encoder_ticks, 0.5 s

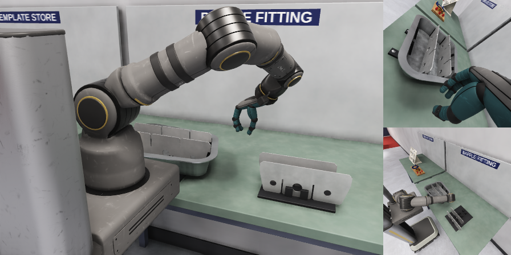R joints 84 57 64 91 -11 63 -93, 440 -180 162, 2 4 -100, 40 92 4, 24, tips 13 21 104, 20 58 105, 5 57 105. Torso joints 591. Base. Camera -422 -402 483, 86 39 -34, 41 -91 0
2999,2698,2780,3079,1918,2767,992,24,13,21,104,20,58,105,5,57,105,591,0,0,2048

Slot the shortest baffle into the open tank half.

3065,2631,2699,3093,1984,2551,1208,23,13,21,104,20,58,105,5,57,105,591,0,0,2048
